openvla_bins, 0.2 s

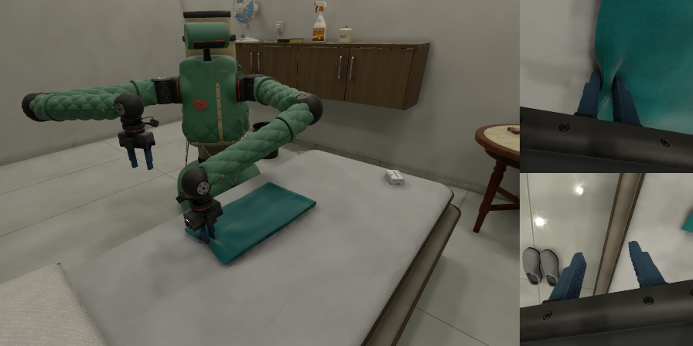R -418 -28 1021, 2 90 44, 95 11 -28, 55. L -166 210 931, 8 87 48, 69 -40 60, 16. Camera 614, -2 -90 -44

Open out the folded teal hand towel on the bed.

128 128 128 128 128 128 126 128 128 128 128 128 128 28
